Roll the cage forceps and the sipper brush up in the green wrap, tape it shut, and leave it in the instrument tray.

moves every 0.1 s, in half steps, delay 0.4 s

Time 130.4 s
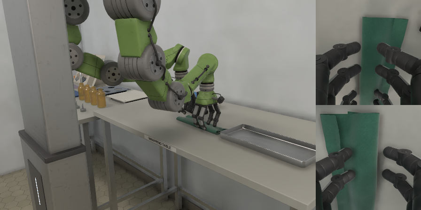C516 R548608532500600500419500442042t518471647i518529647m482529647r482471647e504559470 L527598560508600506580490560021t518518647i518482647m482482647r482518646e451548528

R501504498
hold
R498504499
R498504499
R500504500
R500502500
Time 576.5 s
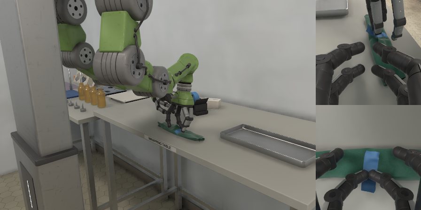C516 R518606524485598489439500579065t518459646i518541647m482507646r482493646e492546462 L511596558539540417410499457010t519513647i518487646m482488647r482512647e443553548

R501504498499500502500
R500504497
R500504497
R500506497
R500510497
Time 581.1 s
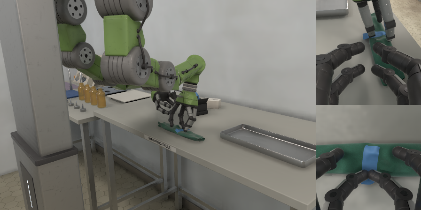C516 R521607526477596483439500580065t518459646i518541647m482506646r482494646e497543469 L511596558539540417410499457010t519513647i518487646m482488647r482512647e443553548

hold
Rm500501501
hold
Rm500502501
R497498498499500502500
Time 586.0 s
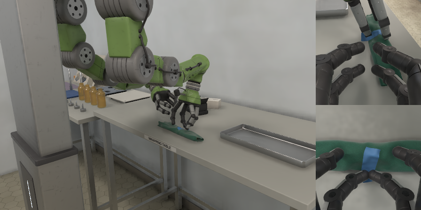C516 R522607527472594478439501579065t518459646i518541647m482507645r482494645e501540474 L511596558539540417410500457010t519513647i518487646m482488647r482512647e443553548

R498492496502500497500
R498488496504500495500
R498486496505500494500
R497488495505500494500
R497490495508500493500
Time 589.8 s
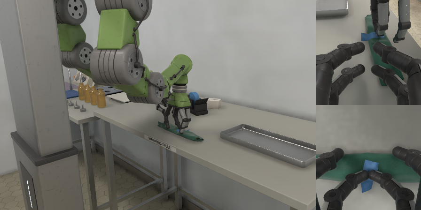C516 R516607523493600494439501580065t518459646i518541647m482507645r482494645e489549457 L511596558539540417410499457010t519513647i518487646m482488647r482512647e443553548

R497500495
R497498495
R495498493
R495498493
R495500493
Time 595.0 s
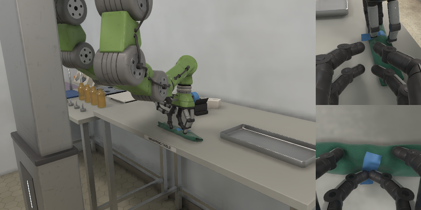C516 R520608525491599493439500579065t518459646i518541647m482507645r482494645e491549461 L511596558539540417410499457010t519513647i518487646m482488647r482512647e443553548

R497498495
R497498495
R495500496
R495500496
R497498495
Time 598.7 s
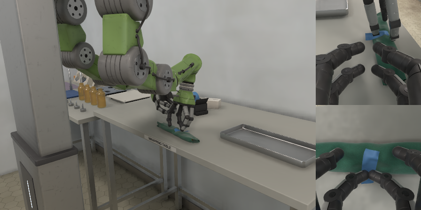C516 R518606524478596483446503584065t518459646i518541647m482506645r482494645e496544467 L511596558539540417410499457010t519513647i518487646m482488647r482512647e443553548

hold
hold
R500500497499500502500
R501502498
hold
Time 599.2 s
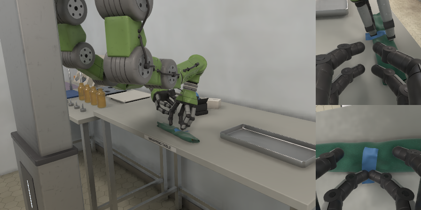C516 R519605525471593478449505586065t518459646i518541647m482506645r482494645e499541472 L511596558539540417410499457010t519513647i518487646m482488647r482512647e443553548

R498502499
R498502499
R498504496499500502500
R500504497
R500506497
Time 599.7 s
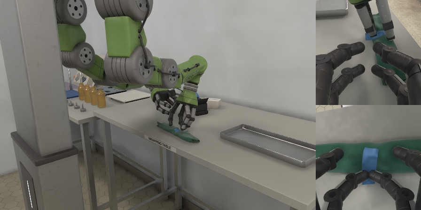C516 R519606525471593477449506586065t518459646i518541647m482506645r482494645e500541473 L511596558539540417410499457010t519513647i518487646m482488647r482512647e443553548

R500506497
R500506497
R500508497
R500508497500500503500
R500506497
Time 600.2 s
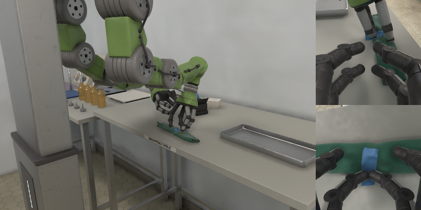C516 R519607525470592476449506586065t518459646i518541647m482506645r482494645e500542473 L511596558539540417410500457010t519513647i518487646m482488647r482512647e443553548

hold
hold
R497498498
hold
R498500496
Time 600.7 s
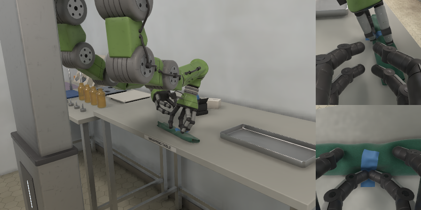C516 R519609525469592476449505586065t518459646i518541647m482506645r482494645e501543473 L511596558539540417410499457010t519513647i518487646m482488647r482512647e443553548

R498504496
R497506495
R497506495m500500501
Ri500501500
Rm500499501r500500501
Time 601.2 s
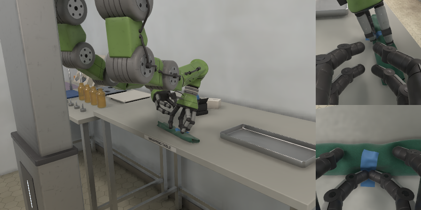C516 R519609525469592476449505586065t518459646i518541647m482506645r482494645e500543473 L511596558539540417410499457010t519513647i518487646m482488647r482512647e443553548

Ri500502500r500501501
Rm500499501
Ri500501500r500502500
R497506495m500500501
R497504495
hold
Ri500499500m500501500r500500499
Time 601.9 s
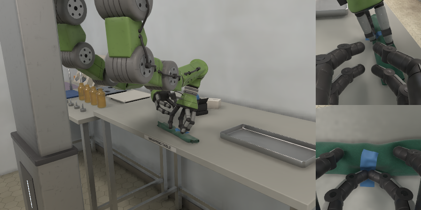C516 R519609525469592477449505586066t518459646i518542647m482505646r482494646e500543473 L511596558539540417410500457010t519513647i518487646m482488647r482512647e443553548

Rm500502499
Rm500503500
Rm500504500
Ri500499500m500502501r500501500
R498504496m500500501
Ri500498501r500500501
hold
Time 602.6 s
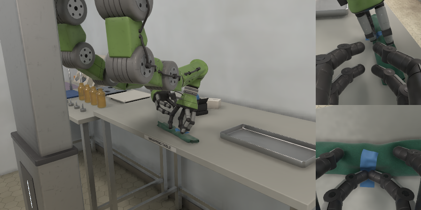C516 R519609525469592476449505586066t518459646i518541646m482506644r482494645e500543473 L511596558539540417410499457010t519513647i518487646m482488647r482512647e443553548

R500498497500500500500m500500501
R500496497r500501501
R498494496500500497500
R500500497500500500500i500501500r500500499
Ri500501499r500500499
hold
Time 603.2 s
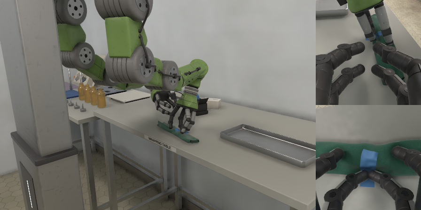C516 R519609525469592477449505586065t518459646i518540647m482506645r482494646e500543473 L511596558539540417410500457010t519513647i518487646m482488647r482512647e443553548

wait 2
R500498497
R500494497501500498500
R500490497
R500486497502500497500
R498486496
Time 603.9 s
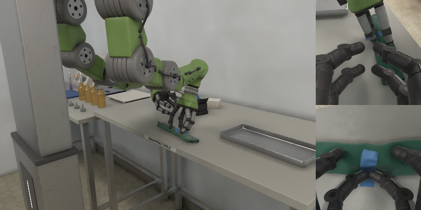C516 R519609525469592476449505586065t518459646i518541646m482506646r482494646e500543473 L511596558539540417410500457010t519513647i518487646m482488647r482512647e443553548

R497486498
R498486499500500497500
R500488497501500496500
R500490497502500497500
R497494498502500497500
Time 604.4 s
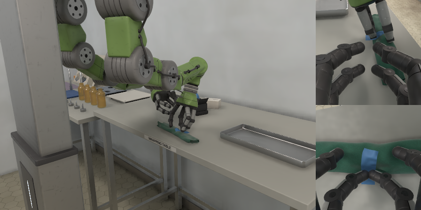C516 R519607525470593478449505586065t518459646i518541646m482506646r482494646e500543472 L511596558539540417410499457010t519513647i518487646m482488647r482512647e443553548

R495496496505502494500
R492500494506502489500
R488500493509502489500
R486500492507502491500
R487500490506502492500
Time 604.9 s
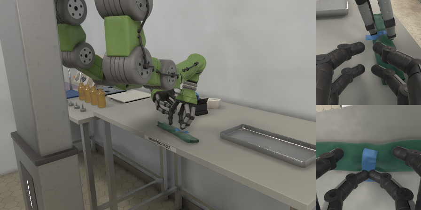C516 R519604525473594479450505586065t518459646i518541646m482506646r482494646e498542471 L511596558539540417410499457010t519513647i518487646m482488647r482512647e443553548

R488500493505500494500
R488500493505500494500
R489500491505500494500
R489498491505502494500
R488498493506502492500
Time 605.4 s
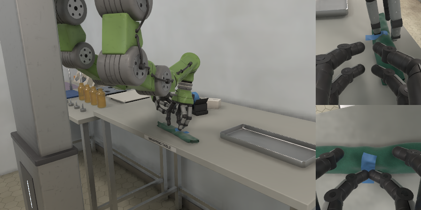C516 R517605524481597485452504587065t518459646i518541646m482506646r482494646e494546465 L511596558539540417410500457010t519513647i518487646m482488647r482512647e443553548

R488500493506502492500
R486502492506500492500
R489500491506500492500
R491500493507502491500
R492500494507502491500
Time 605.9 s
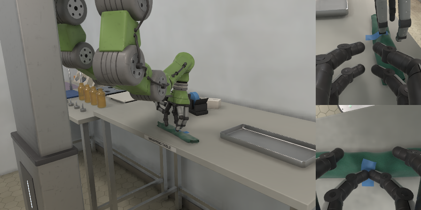C516 R514605523487599490453503588065t518459646i518541646m482506646r482494646e490548459 L511596558539540417410499457010t519513647i518487646m482488647r482512647e443553548

hold
hold
R498500499
R498502499
R498504499501500498500
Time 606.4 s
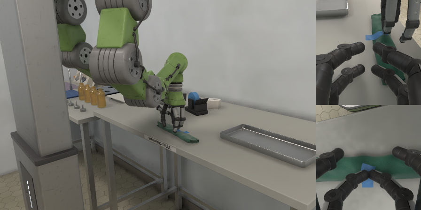C516 R512605522494600496454501589065t518459646i518541646m482506646r482494646e486551453 L511596558539540417410499457010t519513647i518487646m482488647r482512647e443553549

R498504499
R498504499
R500504497
R498506496
R498506496
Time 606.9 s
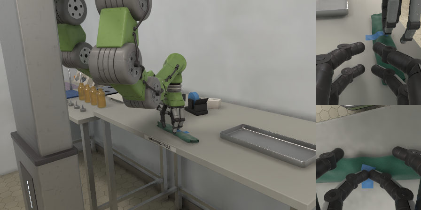C516 R511606522495600496454501589065t518459646i518541646m482506646r482494646e486552453 L511596558539540417410499457010t519513647i518487646m482488647r482512647e443553549

R500506497
R500506497501500498500
R500508497
R500506497
hold
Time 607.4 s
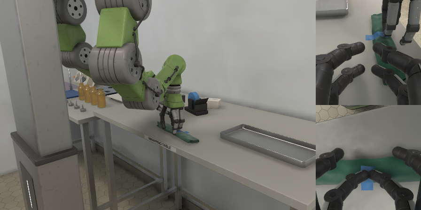C516 R511607522496600497454501589065t518459646i518541646m482506646r482494646e486553452 L511596558539540417410500457010t519513647i518487646m482488647r482512647e443553549

R500504497
hold
hold
R500500497
R500492497
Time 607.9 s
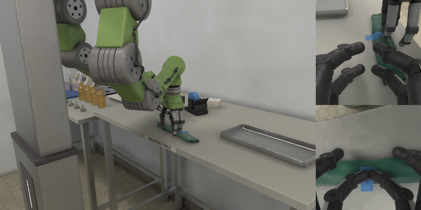C516 R511608522496600497454501589065t518459646i518541646m482506645r482494645e485553452 L511596558539540417410500457010t519513647i518487646m482488647r482512647e443553549

R501486498
R501482498
R500480497
R498480496
R500486497497500500500
hold
R500498497500500500500
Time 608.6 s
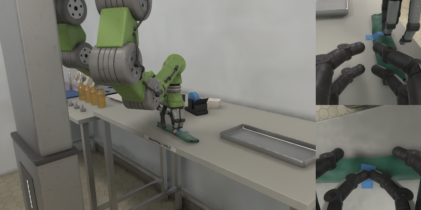C516 R511606522496600497454501589065t518459646i518541646m482506646r482494645e486552452 L511596558539540417410499457010t519513647i518487646m482488647r482512647e443553549

hold
hold
R500498497500498500500t500503500i500496500m500503500r500497500
R502494494500488500500t500505500i500495500m500530501r500470501 L498498496502500501500t500505500i500494500m500494500r500506500
R505490491503478500500t500499500i500501500m500534501r500466501 L497498495504500501500t500511500i500489500m500488500r500512500
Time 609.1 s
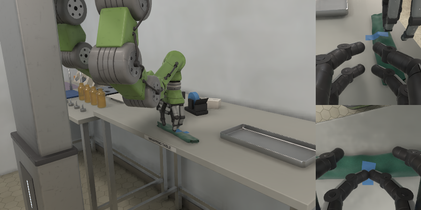C516 R511603522496600496454502589065t518459646i518541646m482506646r482494645e486551453 L511596558539540417410499457010t519513647i518487646m482488647r482512647e443553549

R506488489503472500500 L495500493506498502500t500516500i500484500m500484500r500516500
R506488487503472500500 L493500492508498503500t500517500i500482500m500482500r500518500
R506490487501472498500 L493498492508498506500t500518500i500481500m500481500r500519500
R508494486501470498500 L496498492509498505500
R508498486500470500500 L496498492509498505500
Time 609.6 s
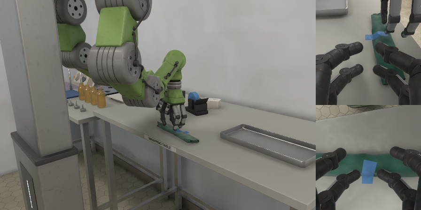C516 R512602521496600497445501583061t518461646i518538646m482532647r482468647e485550452 L511596558539542418410500457024t519520647i518480646m482480647r482520647e442553547

R508500486499470502500 L493500492508498503500
R510498487497470500500 L492500491509498505500
R511500486497470500500 L492500491511498506500
R510500485497470500500 L492500491511498506500
R511498483498470499500e499484494 L492500491511498506500e496504492
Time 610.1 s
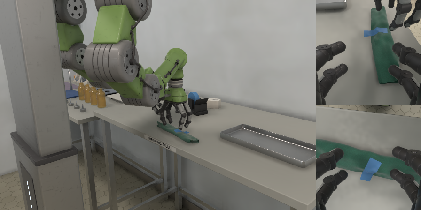C516 R514600518497600497427500568066t518459646i518541646m482540647r482459646e485549450 L510597556539549422411499455064t519541647i518460647m482460647r482540647e440554544

R511498483498470499500 L491500488511498506500
R511498483497470500500 L493498489511498506500
R512500481497470500500 L491502488511498506500
R512500481497470500500 L492500491511498506500
R512500481497470500500 L491500488511498506500
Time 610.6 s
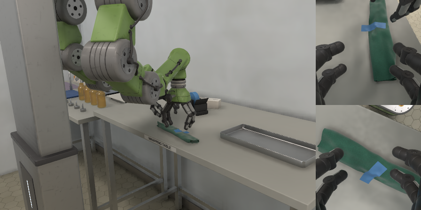C516 R517600514498600495411501546066t518459646i518541646m482541647r482459646e485547449 L508597555538557427411499453066t519541647i518459647m482459647r482541647e437556539

R512498481496470499500 L493498489512498507500
R512498481498470499500 L493498489512498507500
R513498480498470499500 L490500490511498506500
R513498480497472500500 L492502491509498505500
R513500480497470500500 L492502491509498505500
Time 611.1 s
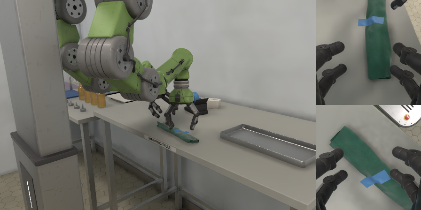C516 R520600510499600492402501521066t518459646i518541646m482541647r482459646e485544447 L506598553536566434413499452066t519541647i518459647m482459647r482541647e435557534

R513500480497470500500 L495500491511498506500
R515500478498470499500e496504492 L495500491511498506500
R517498478497470498500 L495500493509498505500
R519500476496470499500 L493502492508498503500
R517500478497470500500 L495498493508498503500
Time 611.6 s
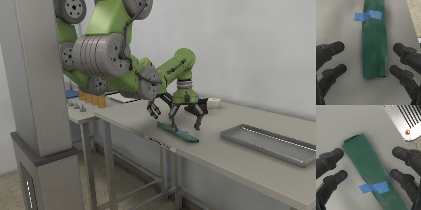C516 R524600505502599490400501491066t518459646i518541646m482541647r482459646e484542445 L504599551533574442414499450066t519541647i518459647m482459647r482541647e432558529

R517502478497470500500e498504493 L493500492506500505500
R517500478497470500500 L495500493505500504500
R517500478497472500500 L495500493506500502500
R511498486498482499500
hold
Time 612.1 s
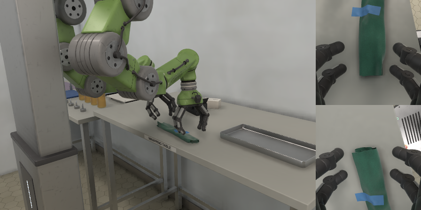C516 R529600500505599489405501468066t518459646i518541646m482541647r482459646e484542443 L503599549531579448415500448066t519541647i518459647m482459647r482541647e430559527

hold
hold
hold
hold
L498500499
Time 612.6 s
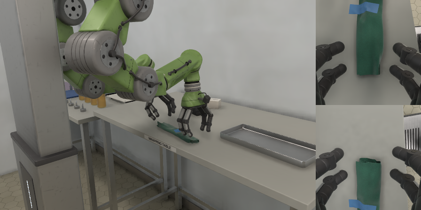C516 R532600496507599488413500451066t518459646i518541646m482541647r482459646e483543442 L502599549530582451415500448066t519541647i518459647m482459647r482541647e430559525

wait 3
R498502499 L498502499500498500500
R497506500 L498504499
R497508500500502500500 L498508499
R497510500 L498508499
R497510500 L498510499500498500500
